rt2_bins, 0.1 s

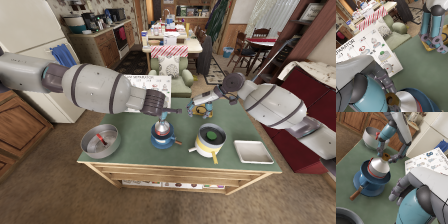R 649 -176 980, 0 0 -100, 26 97 0, 56, tips 21 20 153, 30 96 155, 6 96 154. L 614 32 974, 0 0 -100, -100 3 0, 25, tips 22 -35 153, 30 -80 154, 5 -82 154. Base. Head 0 45. Camera 190 0 1459, 71 0 -71, 0 -100 0

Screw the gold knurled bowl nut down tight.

0 128 128 128 128 128 128 135 128 128 128 128 128 128 128 128 128 128 128 128 128 128 118 233 128 128 128 128 128 128 128 128 128 128 128 128 128 128
